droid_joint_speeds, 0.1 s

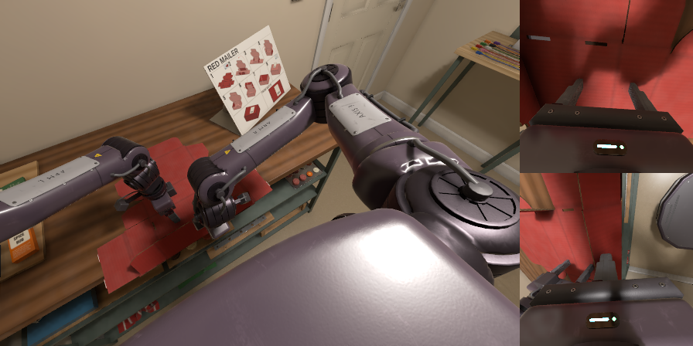R joints 79 29 -107 119 -65 -41 82, 393 -40 926, 38 12 -92, -92 -1 -38, 0. L joints 82 10 -111 67 -66 1 61, 522 45 875, 0 0 -100, 100 3 0, 86. Torso joints 820. Base. Head -34 56. Camera 112 -39 1519, 47 -31 -83, -56 -83 0

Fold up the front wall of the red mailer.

[-0.10, 0.02, 0.00, -0.43, 0.26, 0.29, -0.45, 1.00, 0.00, 0.00, 0.00, 0.01, 0.00, 0.00, 0.00, 0.22, 0.000, 0.000, 0.000, 0.00, 0.00, 0.00]
